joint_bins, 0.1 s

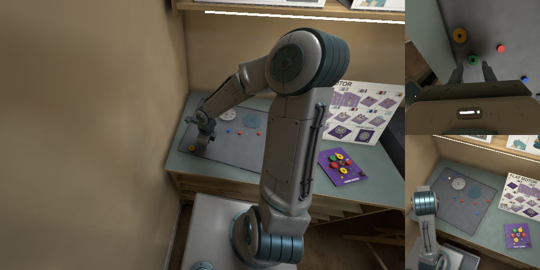R joints -5 30 33 124 -29 33 -19, 402 221 48, 0 1 -100, 98 -20 0, 44. Torso joints 530. Base. Camera -4 163 683, 59 11 -80, 18 -98 0

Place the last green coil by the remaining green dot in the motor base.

126 130 126 128 126 126 129 102 128 128 128 128
